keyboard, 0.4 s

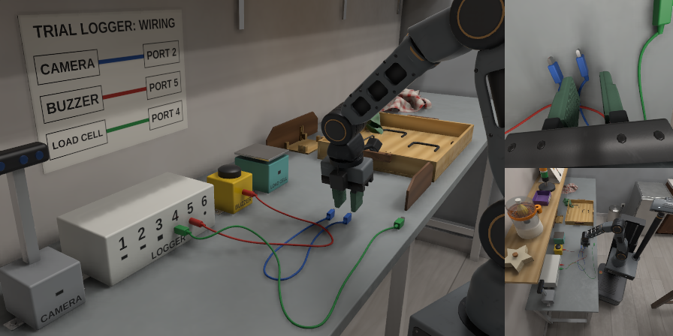R 207 421 940, 14 98 17, 80 -1 -60, 28. Base. Camera 481, 0 34 94, 100 0 0

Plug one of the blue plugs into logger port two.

> a22 f11 w19 i10 q4 l7
